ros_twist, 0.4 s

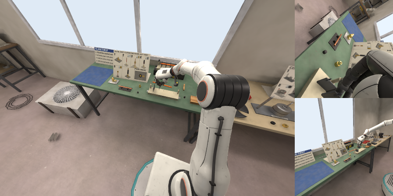R 715 308 133, 35 8 -93, -2 100 7, 0, tips 21 56 176, 33 76 178, 8 75 178, -14 60 80, -31 59 72. Base. Head 20 48. Camera 16 184 718, 63 23 -75, 34 -94 0

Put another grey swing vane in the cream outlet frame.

twist: {linear: {x: -0.002, y: 0.013, z: -0.059}, angular: {x: 0.00, y: 0.00, z: 0.00}}
gripper: {position: 0.000}
thumb: {thumb_x: 0.000, thumb_y: 0.000, thumb_z: 0.000}
index: {index_x: 0.000, index_y: 0.000, index_z: 0.000}
middle: {middle_x: 0.000, middle_y: 0.000, middle_z: 0.000}
ring: {ring_x: 0.000, ring_y: 0.000, ring_z: 0.000}
little: {little_x: 0.000, little_y: 0.000, little_z: 0.000}
cmd_vel: {linear: {x: 0.000, y: 0.000}, angular: {z: 0.000}}
head: {pan: 0.00, tilt: 0.00}
